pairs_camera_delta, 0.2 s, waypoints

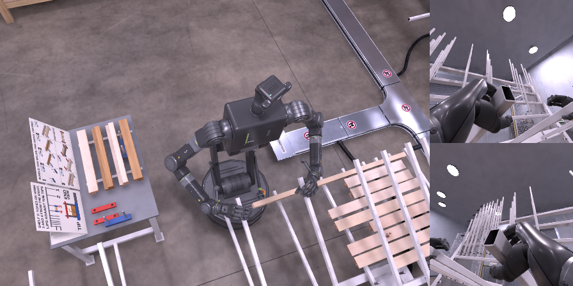R 173 347 1844, 98 18 11, 13 -13 -98, 58, tips 14 8 124, 21 80 125, 4 82 125, -12 79 122, -27 81 109. L 449 260 1908, -72 65 -25, -20 15 97, 31, tips 18 -20 125, 21 -66 125, 4 -66 125, -12 -67 122, -28 -68 110. Base. Camera 2116, 5 -46 -89

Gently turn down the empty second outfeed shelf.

R: position x=-6 y=+5 z=+37 rotation rx=-2.9 ry=-4.7 rz=+0.0 grip=-14 thumb thumb_x=+2 thumb_y=+9 thumb_z=+1 index index_x=+0 index_y=+1 index_z=+0 middle middle_x=+0 middle_y=+1 middle_z=+0 ring ring_x=+0 ring_y=+0 ring_z=+0 little little_x=+0 little_y=+0 little_z=+0 | L: position x=+2 y=+3 z=+35 rotation rx=+0.7 ry=+6.2 rz=+0.2 grip=-15 thumb thumb_x=-1 thumb_y=-23 thumb_z=-4 | base forward=+0 left=+0 turn_left=+0.0
